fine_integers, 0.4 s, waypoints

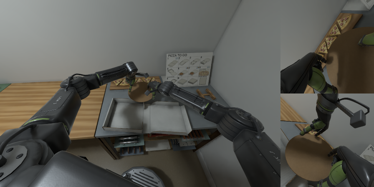R 606 121 933, 19 15 -97, 76 60 24, 57, tips 15 -2 124, 15 96 125, 6 44 74, -10 40 66, -22 39 60. L 617 285 931, -21 16 -96, -96 -23 17, 57, tips 15 2 125, 15 -96 126, 6 -44 74, -10 -40 66, -21 -39 60. Base. Head 19 46. Camera 101 29 1445, 66 23 -72, 33 -95 0
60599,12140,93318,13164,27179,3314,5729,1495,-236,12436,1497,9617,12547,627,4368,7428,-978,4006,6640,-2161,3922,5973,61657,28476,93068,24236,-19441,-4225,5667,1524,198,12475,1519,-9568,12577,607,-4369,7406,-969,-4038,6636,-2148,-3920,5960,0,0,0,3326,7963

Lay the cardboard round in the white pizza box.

60675,12180,93280,13177,27164,3344,4219,1757,271,12526,1559,9603,12557,624,4283,7433,-983,4046,6616,-2130,3920,5925,61703,28320,93038,24173,-19503,-4226,5491,1516,196,12477,1608,-9274,12615,607,-4370,7415,-973,-4072,6554,-2135,-3920,5968,-338,339,67,3308,7968
